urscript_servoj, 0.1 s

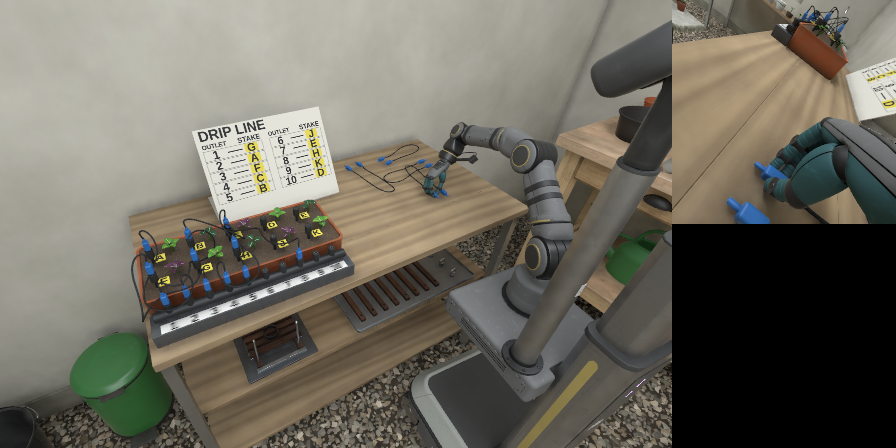R joints 23 46 19 65 22 85 -99, 516 -1 844, -18 0 -98, 2 100 0, 8, tips 12 28 104, 18 49 105, 3 50 105. Torso joints 416. Base. Camera -296 741 1544, 71 -32 -63, -41 -91 0
servoj([0.4026, 0.8009, 0.3240, 1.1378, 0.3905, 1.4914, -1.7192])
rq_move(229)
set_thumb([0.012, 0.028, 0.104])
set_index([0.018, 0.049, 0.105])
set_middle([0.003, 0.050, 0.105])
set_torso([0.416])
set_base([0.000, 0.000, 0.0000])

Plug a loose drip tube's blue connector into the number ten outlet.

rq_move(255)
set_thumb([0.013, 0.035, 0.102])
set_index([0.018, 0.044, 0.103])
set_middle([0.003, 0.047, 0.104])
